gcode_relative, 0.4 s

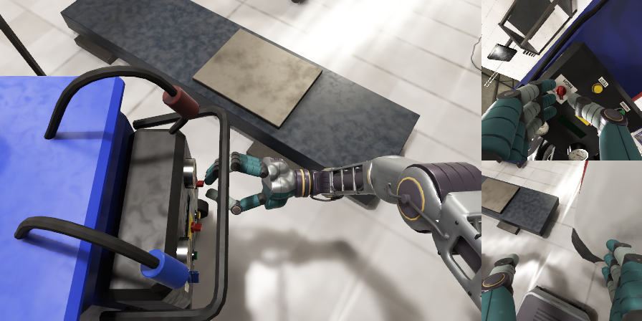R 580 66 776, 53 25 -81, 38 -92 -4, 202, tips 0 -119 232, 37 116 235, 0 116 235, -37 116 235. L 278 928 689, -59 81 0, -58 -41 -70, 26, tips 0 29 232, 37 -25 234, 0 -26 234, -37 -26 235. Camera 7 652 1598, 37 25 -89, 57 -82 0

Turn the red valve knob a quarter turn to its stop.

T2 G91 G1 X-10.8 Y14.4 Z-0.7 A0.0 B0.0 C0.0 S26.7
